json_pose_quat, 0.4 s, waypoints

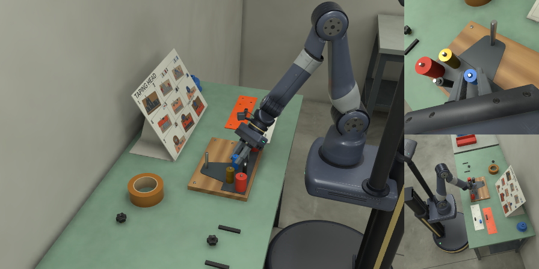R 417 195 71, 42 54 -74, 79 -62 0, 21. Base. Camera 167 1325 997, 26 -77 -58, -95 -31 -1
{"arm": {"position": [0.417, 0.195, 0.071], "rotation": [0.161, -0.837, -0.408, -0.326], "gripper": 0.021}, "base": [0.000, 0.000, 0.000]}

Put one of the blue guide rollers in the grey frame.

{"arm": {"position": [0.417, 0.195, 0.066], "rotation": [0.161, -0.836, -0.408, -0.329], "gripper": 0.000}}
